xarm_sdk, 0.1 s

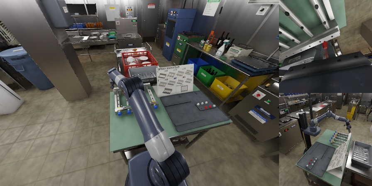R 767 180 142, 44 -8 -89, 18 98 0, 17. Base. Camera 23 137 721, 70 -16 -69, -22 -98 0
arm.set_servo_cartesian([766.7, 179.9, 142.1, 179.7, 26.7, 169.6])
arm.set_gripper_position(129)
base.move(0.0, 0.0, 0.0)

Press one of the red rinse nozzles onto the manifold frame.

arm.set_servo_cartesian([779.2, 204.9, 141.7, 179.9, 27.7, 173.6])
arm.set_gripper_position(0)
base.move(0.0, 0.1, 0.0)
